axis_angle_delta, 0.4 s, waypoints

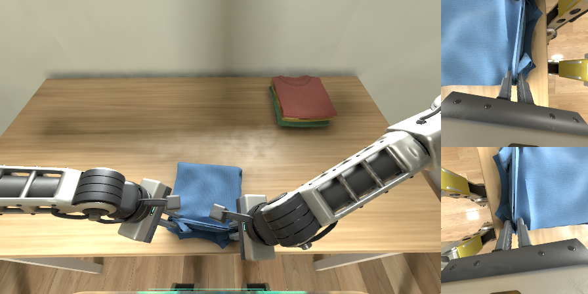R 228 -33 827, 14 32 -94, 98 5 17, 12. L 253 114 827, 6 -35 -94, -94 28 -17, 11. Base. Head 0 54. Camera 113 0 1320, 58 0 -81, 0 -100 0

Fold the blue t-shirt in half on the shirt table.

right position: -0.6 -0.2 0.1; rotation: -0.23 0.35 -0.91 0.4; gripper: 2.8
left position: -0.7 0.3 0.1; rotation: 0.82 -0.45 0.35 0.1; gripper: 3.3
base: -0.1 0.0 0.0
